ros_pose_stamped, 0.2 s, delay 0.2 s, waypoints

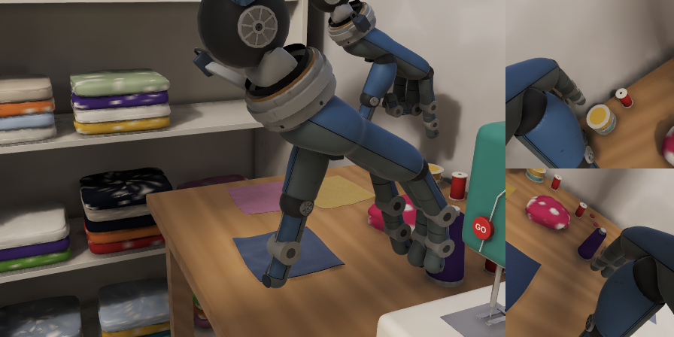R 640 -217 851, 0 0 -100, 100 0 0, 154, tips 26 -17 196, 37 167 199, 7 168 200, -22 168 194. L 968 130 882, 2 0 -100, -100 5 -2, 109, tips 26 17 196, 27 -165 198, 11 -70 121, -19 -65 107. Camera 324 -689 1157, 36 87 -33, 93 -38 0
right_pose: {position: {x: 0.6399, y: -0.2172, z: 0.8512}, orientation: {x: -0.707, y: -0.707, z: 0.001, w: 0.001}}
right_gripper: {position: 0.1536}
right_thumb: {thumb_x: 0.0263, thumb_y: -0.0173, thumb_z: 0.1964}
right_index: {index_x: 0.0371, index_y: 0.1670, index_z: 0.1985}
right_middle: {middle_x: 0.0070, middle_y: 0.1678, middle_z: 0.1996}
right_ring: {ring_x: -0.0221, ring_y: 0.1684, ring_z: 0.1937}
left_pose: {position: {x: 0.9683, y: 0.1297, z: 0.8821}, orientation: {x: -0.688, y: 0.725, z: -0.006, w: 0.010}}
left_gripper: {position: 0.1090}
left_thumb: {thumb_x: 0.0260, thumb_y: 0.0172, thumb_z: 0.1964}
left_index: {index_x: 0.0270, index_y: -0.1652, index_z: 0.1981}
left_middle: {middle_x: 0.0108, middle_y: -0.0702, middle_z: 0.1209}
left_ring: {ring_x: -0.0186, ring_y: -0.0648, ring_z: 0.1070}

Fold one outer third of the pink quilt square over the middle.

right_pose: {position: {x: 0.6396, y: -0.2173, z: 0.8513}, orientation: {x: -0.707, y: -0.707, z: 0.001, w: 0.000}}
right_index: {index_x: 0.0361, index_y: 0.1670, index_z: 0.1985}
right_middle: {middle_x: 0.0070, middle_y: 0.1619, middle_z: 0.1996}
left_pose: {position: {x: 0.9683, y: 0.1296, z: 0.8820}, orientation: {x: -0.689, y: 0.725, z: -0.005, w: 0.006}}
left_gripper: {position: 0.1092}
left_thumb: {thumb_x: 0.0261, thumb_y: 0.0176, thumb_z: 0.1964}
left_index: {index_x: 0.0268, index_y: -0.1671, index_z: 0.1979}
left_middle: {middle_x: 0.0110, middle_y: -0.0701, middle_z: 0.1199}
left_ring: {ring_x: -0.0187, ring_y: -0.0642, ring_z: 0.1072}
